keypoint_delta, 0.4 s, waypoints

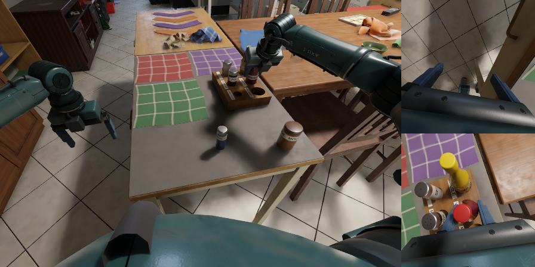R 192 354 624, -7 87 49, 99 0 13, 41. L -328 425 362, 0 100 0, 96 0 27, 110. Base. Head -16 48. Camera 1180, 0 74 67, 100 0 0

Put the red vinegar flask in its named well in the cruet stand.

R500500500482500497518500502 L500500500
